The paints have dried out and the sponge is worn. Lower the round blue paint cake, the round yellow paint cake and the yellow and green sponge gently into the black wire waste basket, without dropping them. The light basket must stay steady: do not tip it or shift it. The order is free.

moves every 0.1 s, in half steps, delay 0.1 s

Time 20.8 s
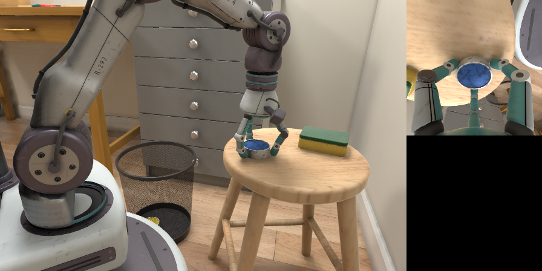C523 R531565383500600500406500534057t500465623i530517623m469518623e481486363

Rt500528489i468482483m532481483
Rt500528489i467481482m533481482
Rt500526490i470483484m530483484
Rt500523492i472484487m527484487
Rt500522492i474485488m525485488
Rt500521493i475486489m524486489
R498490500t500520494i476486490m524487490
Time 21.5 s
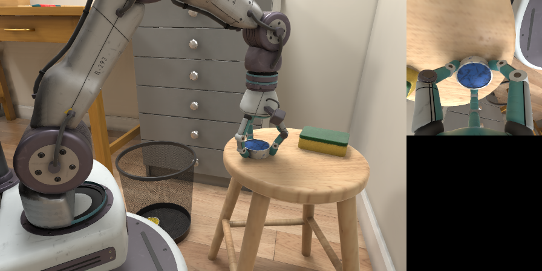C523 R531565383500600500406500534051t500468622i528516622m472516622e481486363

R498474500
R498456502m523487491
R496442504t500519494i477486490
R496440504m522487491
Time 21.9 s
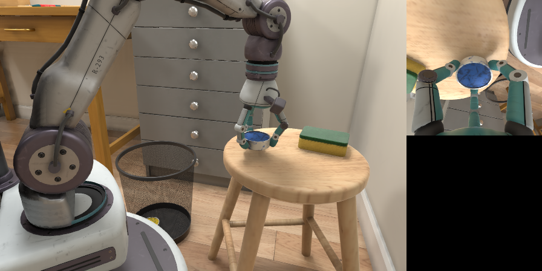C523 R530557383500600500406500534051t500467623i528516622m472516623e479485362

R496448502
R498464502
hold
R500496498
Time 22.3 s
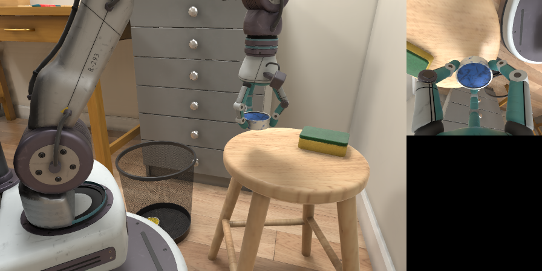C523 R529549384500600500406500534051t500467623i528516622m472516623e477484362

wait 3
R500500500
hold
R502500500
hold
R500500498
